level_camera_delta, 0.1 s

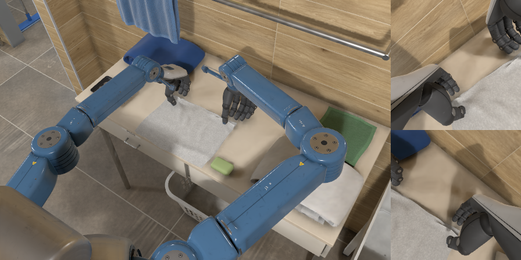R 61 1135 954, -24 92 -32, 53 40 75, 46, tips 21 33 176, 30 100 178, 6 100 178, -18 100 172, -39 102 155. L -149 1143 1083, 0 100 0, -59 0 -81, 46, tips 22 -33 176, 29 -99 177, 6 -100 178, -18 -100 172, -39 -102 155. Camera 2051, -5 79 62, 100 7 0

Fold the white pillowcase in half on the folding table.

R502495503502500499499t500500500i499501500m500500500r500500500l500501500 L500494501500500500501t500499500i500499500m500500500r501500500l500499500
